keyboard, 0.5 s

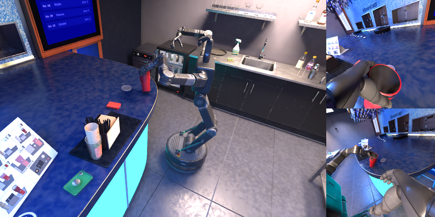R 204 651 2040, 30 64 -71, -92 1 -38, 81, tips 15 -1 125, 21 95 125, 3 95 126, -13 95 122, -28 95 107. L -114 777 1612, -28 91 29, 87 12 47, 94, tips 14 5 125, 20 -105 122, 4 -103 126, -13 -101 122, -28 -102 104. Base. Camera 948, 4 59 81, 100 -7 0

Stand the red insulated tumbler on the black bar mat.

R> s1 x1 L> d21 r30 s58 i19 j7 x15 thumb 1 0 0 index 1 0 1 ring 0 2 0
